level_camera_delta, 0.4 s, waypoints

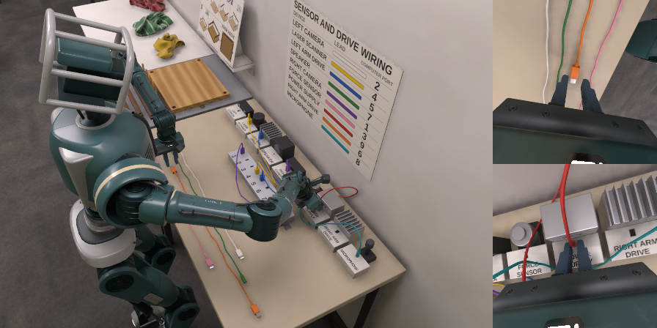R 244 1107 933, 49 84 24, 44 0 -90, 10. L -295 1116 1165, 0 100 2, -90 0 -45, 25. Base. Camera 1167, 0 70 72, 100 0 0

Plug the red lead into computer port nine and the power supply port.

R500516501500499502490 L500500500 B500500500
